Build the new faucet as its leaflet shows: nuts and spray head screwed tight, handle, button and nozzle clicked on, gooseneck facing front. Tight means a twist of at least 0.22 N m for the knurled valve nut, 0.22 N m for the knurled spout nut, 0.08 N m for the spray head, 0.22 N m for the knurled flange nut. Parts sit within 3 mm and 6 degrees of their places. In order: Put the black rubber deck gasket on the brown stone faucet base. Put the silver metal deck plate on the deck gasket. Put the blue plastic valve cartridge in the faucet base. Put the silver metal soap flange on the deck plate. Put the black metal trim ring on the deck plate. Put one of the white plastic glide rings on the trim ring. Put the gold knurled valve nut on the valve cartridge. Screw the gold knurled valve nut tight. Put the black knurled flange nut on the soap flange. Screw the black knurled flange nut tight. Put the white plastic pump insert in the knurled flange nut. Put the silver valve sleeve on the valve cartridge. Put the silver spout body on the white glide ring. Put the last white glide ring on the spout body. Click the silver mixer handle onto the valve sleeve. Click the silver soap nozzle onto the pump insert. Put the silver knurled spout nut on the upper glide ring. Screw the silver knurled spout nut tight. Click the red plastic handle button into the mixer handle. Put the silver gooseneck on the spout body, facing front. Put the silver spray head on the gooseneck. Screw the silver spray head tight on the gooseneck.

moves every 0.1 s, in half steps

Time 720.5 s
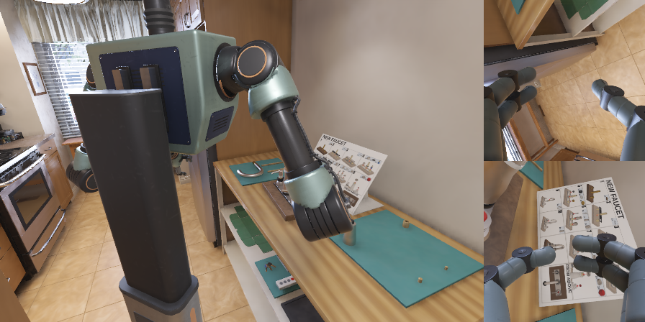C521 R578601479525535590557419515016t500483630i512516630m488516630e540565351 L423612533516572568478570432060t500539645i512462647m488462646e372571425

R485468489528504521500
R489462483533508523500
R496458476537510526500
R505454465540514529500
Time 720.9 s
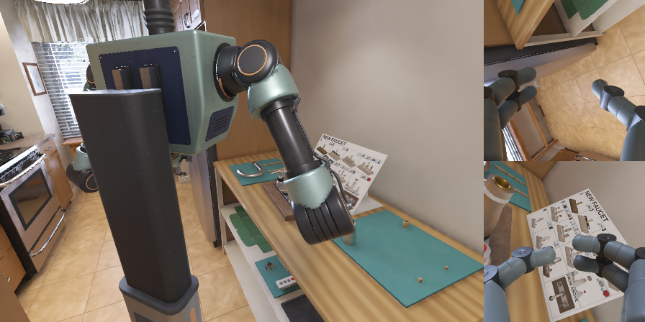C521 R576593476525516595571430493016t500483630i512516630m488516630e538563347 L423612533516572568478570432060t500539645i512462647m488462646e372571425

R516452455541520531500
R529458445541526531500
R542462433541534531500
R550470423538540530500
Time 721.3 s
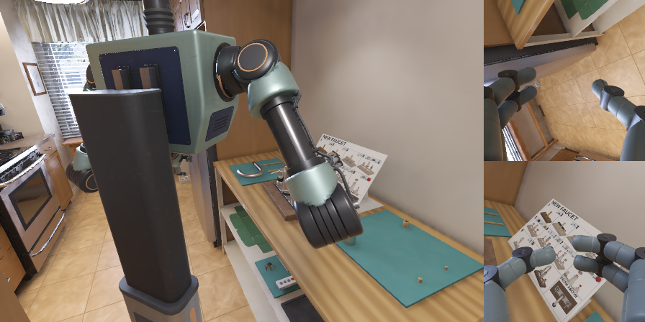C521 R580585467537498593580450467016t500483630i512516630m488516630e538558340 L423611533516572568478570432060t500539645i512462647m488462646e372571425

R559480406538546530500
R562492394534548529500
R562504383529552527500
R557514377523556525500
